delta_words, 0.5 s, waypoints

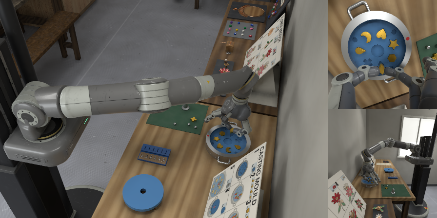R 274 1072 995, -4 100 2, -73 -5 68, 9, tips 0 -19 158, 30 110 167, 0 14 160, -30 113 167. Camera 1122, -1 69 72, 100 1 0

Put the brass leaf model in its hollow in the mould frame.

R right 2 down 8 away 1 tipright 1 close 9t500502499i500500500m500497499r500504497
